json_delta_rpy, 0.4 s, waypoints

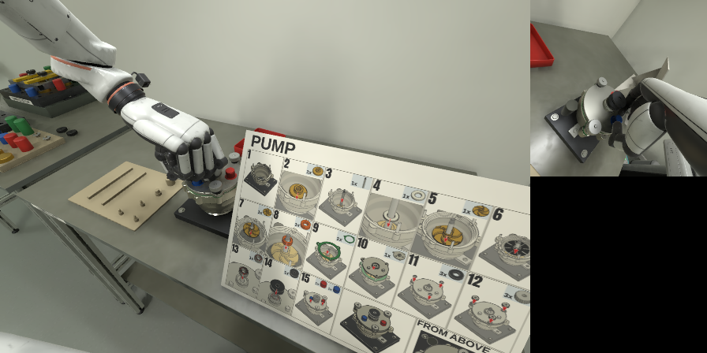R 503 20 981, -14 -6 -99, 3 -100 5, 4, tips 25 48 154, 25 86 156, 9 63 97, -14 58 86, -30 57 78. Camera 136 -216 1321, 76 17 -63, 18 -98 -5

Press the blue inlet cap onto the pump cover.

{"arm": {"position": {"x": 0.3, "y": -0.2, "z": 0.9}, "grip": 0.06, "thumb": {"thumb_x": 0.0, "thumb_y": -2.4, "thumb_z": 0.0}, "index": {"index_x": 0.0, "index_y": 2.7, "index_z": 0.1}, "middle": {"middle_x": 0.0, "middle_y": -1.0, "middle_z": 1.2}, "ring": {"ring_x": 0.0, "ring_y": -0.1, "ring_z": 0.4}, "little": {"little_x": 0.2, "little_y": 0.0, "little_z": 0.0}}}
